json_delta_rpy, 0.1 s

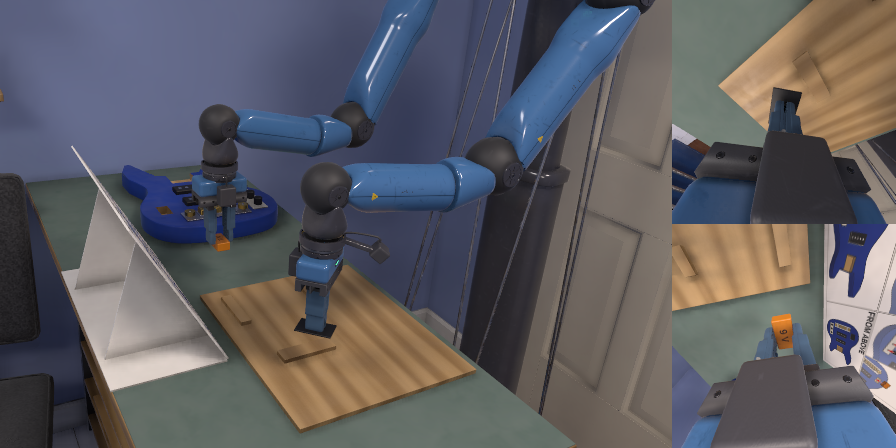R 564 -246 110, 0 1 -100, 98 -19 0, 25. L 607 104 108, 0 0 -100, -84 -54 0, 3. Base. Camera 1193 750 652, -63 -67 -40, -75 66 7

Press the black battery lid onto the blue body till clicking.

{"right": {"position": {"x": -3.5, "y": -29.1, "z": 0.4}, "grip": 0.14}, "left": {"position": {"x": 2.5, "y": -2.4, "z": 0.3}, "rotation": {"roll": 0.0, "pitch": 0.0, "yaw": -3.6}, "grip": 0.00}}
